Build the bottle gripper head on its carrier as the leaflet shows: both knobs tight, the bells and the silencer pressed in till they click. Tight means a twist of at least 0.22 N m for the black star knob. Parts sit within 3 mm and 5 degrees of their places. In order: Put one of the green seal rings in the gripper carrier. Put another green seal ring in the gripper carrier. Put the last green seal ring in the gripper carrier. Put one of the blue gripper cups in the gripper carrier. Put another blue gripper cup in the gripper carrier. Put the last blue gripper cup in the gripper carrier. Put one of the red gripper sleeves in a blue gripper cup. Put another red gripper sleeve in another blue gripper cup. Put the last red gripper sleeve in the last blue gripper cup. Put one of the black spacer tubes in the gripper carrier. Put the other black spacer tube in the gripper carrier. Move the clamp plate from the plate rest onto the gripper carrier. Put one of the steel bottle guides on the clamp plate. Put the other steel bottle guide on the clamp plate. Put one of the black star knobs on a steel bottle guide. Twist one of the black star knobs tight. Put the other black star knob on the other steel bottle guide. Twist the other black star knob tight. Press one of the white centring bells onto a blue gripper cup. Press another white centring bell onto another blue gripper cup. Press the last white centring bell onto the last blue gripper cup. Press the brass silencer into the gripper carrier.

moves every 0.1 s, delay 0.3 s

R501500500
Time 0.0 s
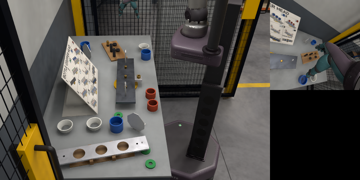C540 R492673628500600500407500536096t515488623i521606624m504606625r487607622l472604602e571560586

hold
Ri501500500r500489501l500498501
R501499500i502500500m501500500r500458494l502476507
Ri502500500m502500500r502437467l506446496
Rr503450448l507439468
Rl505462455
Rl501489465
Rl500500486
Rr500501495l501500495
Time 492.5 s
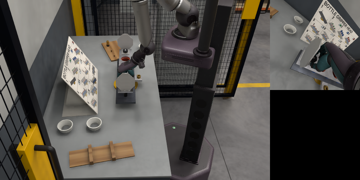C540 R488726532500600500400500503018t513524624i515568626m506545570r490542562l478541556e501589547

Rt485505500i515496500
Rt484508500i516492500
Rt490509500i509491500
Rt499509500i501491499
Rt507511499i495490498
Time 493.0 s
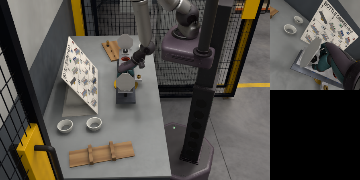C540 R488726532500600500400500503019t502523624i527569626m506545570r490542562l478541556e501589547

Rt509510499i493489497
Rt508505500i494492498
Rt509504500i494492498
Rt509503499i493493497
Rt511504499i492493497
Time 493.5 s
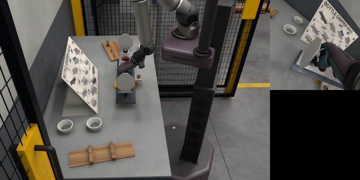C540 R488726532500600500400500503005t499533624i532562626m506545570r490542562l478541556e501589547

Rt511504499i491493497
Rt512505498i492492497
Rt512506498i493491497
Rt510508498i494490497
Rt508509498
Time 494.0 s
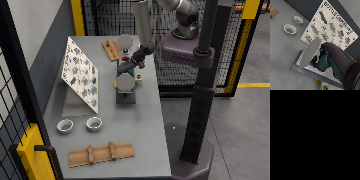C540 R488726532500600500400500502012t505528624i523566626m506545570r490542562l478541556e501589547

Rt503497500i498501500
Rt502494500i500504500
Rt500495500i501504500
Rt494498500i506502500
Rt487502500i513497500
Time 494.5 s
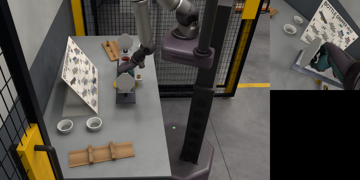C540 R488726532500600500400500503017t513525624i515569626m506545570r490542562l478541556e501589547

Rt483507500i516493500
R501500501t487509499i512491499
Rt496509499i504491499
Rt504510500i497490499
Rt508510500i493489498
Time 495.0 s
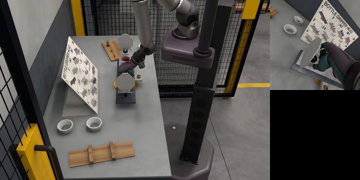C540 R488726532500600500400500502016t499525624i531567626m506545570r490542562l478541556e501589547

Rt508506501i493491498
Rt508504500
Rt509504499i493492497
Rt510504499i493492497
Rt511504498i492492496
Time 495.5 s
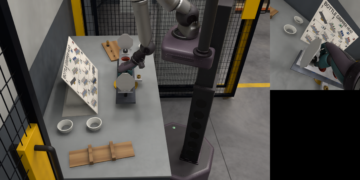C540 R488726532500600500400500503006t499533624i531562626m506545570r490542562l478541556e501589547

Rt511504498i492492496
Rt511505498i492491497
Rt510507498i493490497
Rt509508498i495490498
Rt503498500i496500500
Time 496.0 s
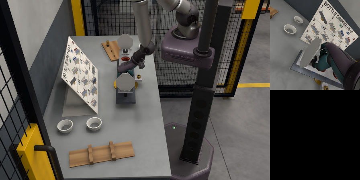C540 R488726532500600500400500503013t508528624i523567626m506545570r490542562l478541556e501589547

Rt501495500i498502500
Rt500494500i500503500
Rt496496500i504502500
Rt489500500i510499500
Rt484505500i515495500
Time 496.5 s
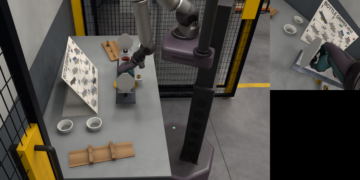C540 R488726532500600500400500502019t515524624i515570626m506545570r490542562l478541556e501589547

Rt484509500i514492500
Rt492509500i508491499
Rt501510499i500490498
Rt507511499i494489497
Rt508509499i493489497
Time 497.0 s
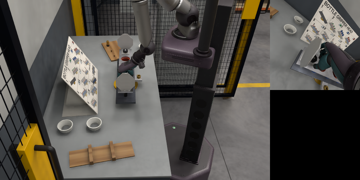C540 R488726532500600500400500503014t496527624i532566626m506545570r490542562l478541556e501589547

Rt508504500i494492498
Rt508503500i493493498
Rt509502500
Rt510503499i492493497
Rt511504499i492493497
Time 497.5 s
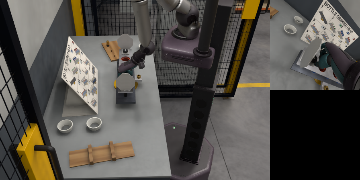C540 R488726532500600500400500502005t500534624i531562626m506545570r490542562l478541556e501589547

Rt512505498i492493497
Rt511506498i493491497
Rt510508497i494490497
Ri496490497
Rt502497500i497502500
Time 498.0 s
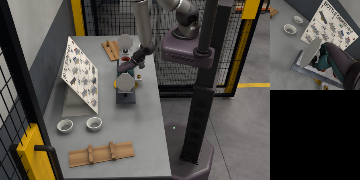C540 R488726532500600500400500502014t509527624i521567626m506545570r490542562l478541556e501589547

Rt500495500i499505500
Rt498495500i502504500
Rt492498500i508501500
Rt486503500i514496500
Rt484508500i516492500
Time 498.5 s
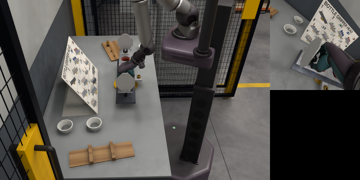C540 R488726532500600500400500503020t514523624i515571626m506545570r490542562l478541556e501589547

Rt489509500i511491500
Rt497509500i502491499
Rt505510500i496490498
Rt508510499i493489497
Rt508505500i494492498
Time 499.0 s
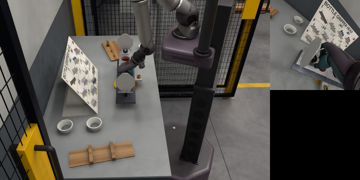C540 R488726532500600500400500503011t496528624i534563626m506545570r490542562l478541556e501589547

Rt508504500i494493498
Rt508503499i493493497
Rt509503499i492493497
Rt511504498i492493497
Rt512505498i492493497
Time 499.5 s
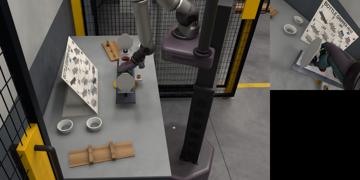C540 R488726532500600500400500502006t501533624i530562626m506545570r490542562l478541556e501589547

Rt511506498i492492497
Rt510508498i493491497
Rt509509497
Rt503499500i497500500
Rt502496500i499504500
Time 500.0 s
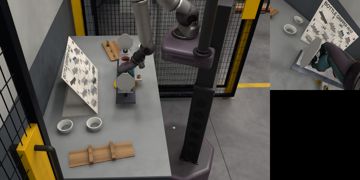C540 R488726532500600500400500502015t510526624i519567626m506545570r490542562l478541556e501589547

Rt500496500i500504500
Rt495497500i505502500
Rt488501500i512498500
Rt484506500i516494500
Rt485509500i513492500
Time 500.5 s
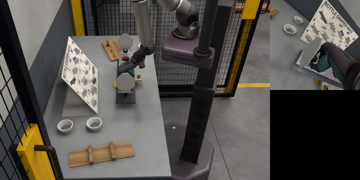C540 R488726532500600500400500503022t514521624i515571626m506545570r490542562l478541556e501589547

Rt494509499i506492499
Rt503510499i498490498
Rt508511499i493489498
Rt509506500
Ri494492498
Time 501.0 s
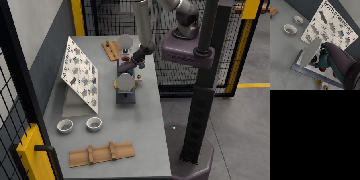C540 R488726532500600500400500503009t496530624i534563625m506545570r490542562l478541556e501589547

Rt509504500i494492497
Rt510504499i493493497
Rt511504499i492493497
Rt512504499i492492497
Rt512506498i492491497
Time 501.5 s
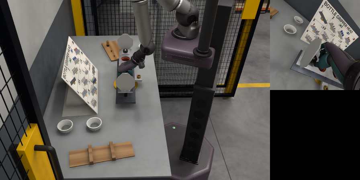C540 R488726532500600500400500502007t501532624i529563626m506545570r490542562l478541556e501589547

Rt511507498i493491497
Rt510508498i495490497
Rt504498500i496500500
Rt502496500i498502500
Rt501494500i499504500
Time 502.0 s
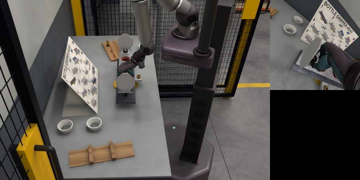C540 R488726532500600500400500503015t511527624i517568626m506545570r490542562l478541556e501589547

Rt498496499i503503499
Rt491499499i509500499
Rt485505500i515495500
Rt484508500i515492500
Rt490509500i509491500
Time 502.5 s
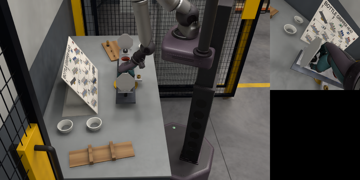C540 R488726532500600500400500502023t513521624i517572625m506545570r490542562l478541556e501589547

Rt499510500i501491499
Rt506511500i495490498
Rt509510499i493489497
R502500501t509505500i494491498
Rt509503500i494491498
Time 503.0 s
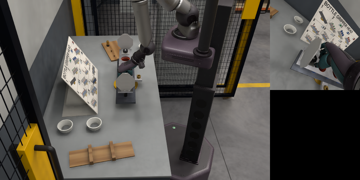C540 R488726532500600500400500503007t497532624i533562626m506545570r490542562l478541556e501589547

Rt509503500i493492497
Rt510503499i492492497
Rt511504499i491492497
Rt512504498i492492497
Rt512506498i493491497
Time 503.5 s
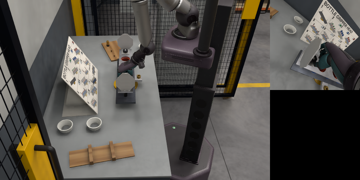C540 R488726532500600500400500503008t501532624i529564626m506545570r490542562l478541556e501589547

Rt511507498i494490497
Rt509508498i496490497
Rt504497500i497501500
Rt502494500i499504500
Rt500494500i501504500
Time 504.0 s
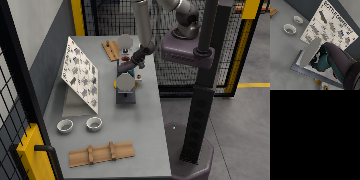C540 R488727533500600500400500503014t512527624i516567626m506545570r490542562l478541556e501590547

Rt494497500i506502500
Rt487502500i513497500
Rt484507500i516493500
Rt487509500i512491499
Rt495509500i504491499
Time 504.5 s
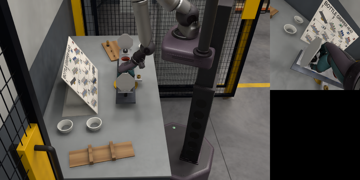C540 R488727532500600500400500502023t510521624i519572626m506545570r490542562l478541556e501589547

Rt504510499i497490498
Rt508511499i493489498
Rt509506500
Rt508504500i494492498
Rt509503500i494492497
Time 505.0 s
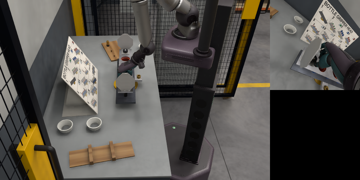C540 R488727532500600500400500503005t498533624i533562625m506545570r490542562l478541556e501589547

Rt509503499i492492497
Rt510504499i491492497
Rt511505498i491492497
Rt511506498i492491497
Rt510507498i494491497
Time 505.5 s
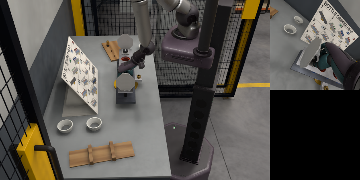C540 R488726532500600500400500502010t503530624i527565626m506545570r490542562l478541556e501589547

Rt509508498i496490497
Rt503498499i497500499
Rt501496499i498503499
Rt500495500i499504500
Rt497496500i504502500
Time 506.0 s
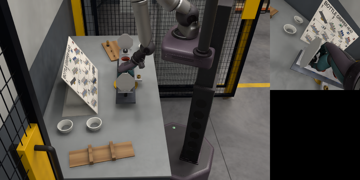C540 R488727532500600500400500503015t514526624i516568626m506545570r490542562l478541556e501590547

Rt490500500i511499500
Rt484505500i516494500
Rt484509500i514492500
Rt491509500i507492500
Rt501510500i499491499
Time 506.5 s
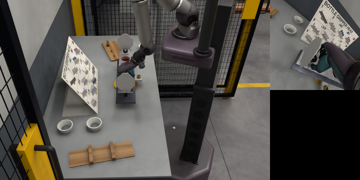C540 R488727532500600500400501502021t508522624i523571625m506545570r490542562l478541556e501589547

Rt507511500i494490498
Rt508510499i493489497
Rt508504500i495492498
Rt508503500i494493498
Rt509502499i493493497
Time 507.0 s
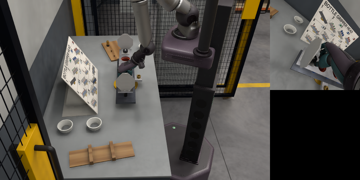C540 R488727532500600500400500503004t499534624i531561626m506545570r490542562l478541556e501589547

Rt510503499i492493497
Rt511504498i492493497
Rt511505498i492492497
Rt511507498i493491497
Rt510508498i495491497
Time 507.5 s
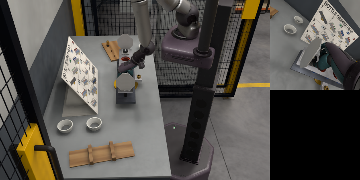C540 R488727532500600500400500502010t504530624i526565626m506545570r490542562l478541556e501590547

Ri497490497
Rt503497500i498502500
Rt501495500i499505500
Rt498495500i501504500
Rt492498500i507501500
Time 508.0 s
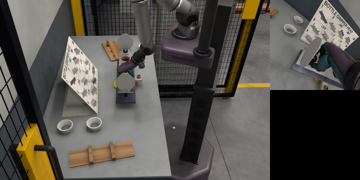C540 R488727532500600500400500503016t514526624i516568626m506545570r490542562l478541556e501590547

Rt486503500i514496500
Rt484508500i516492500
Rt489509499i511491499
Rt497510499i502491499
Rt505510499i496491498
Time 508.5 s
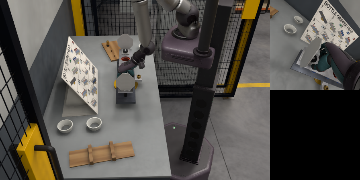C540 R488727532500600500400500503020t504523624i526569626m506545570r490542562l478541556e501589547

Rt508510500i493490498
Rt508505500i494492498
Rt508504500i494492498
Rt509503499i494493497
Rt510503499i493493497
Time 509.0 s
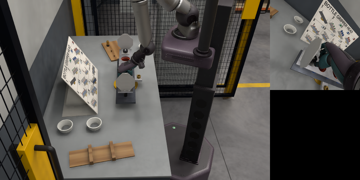C540 R488726532500600500400500503004t499534624i531561626m506545570r490542562l478541556e501589547

Rt511504499i492493497
Rt512505498i492493497
Rt512506498i492492497
Rt511508498i493491497
Rt509509498
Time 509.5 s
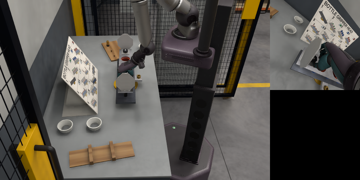C540 R488727532500600500400500502012t505528624i525565626m506545570r490542562l478541556e501589547

Rt504499500i497501500
Rt502496500i499504500
Rt501495500i500504500
Rt496497500i505502500
Rt488501500i511498500
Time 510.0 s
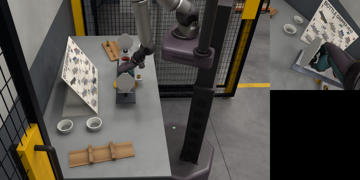C540 R488727532500600500400500503018t514524624i515569626m506545570r490542562l478541556e501590547

Rt483506500i515494500
Rt485509500i513492500
Rt493509499i506492499
Rt503510499i499490498
Rt508511499i494489498
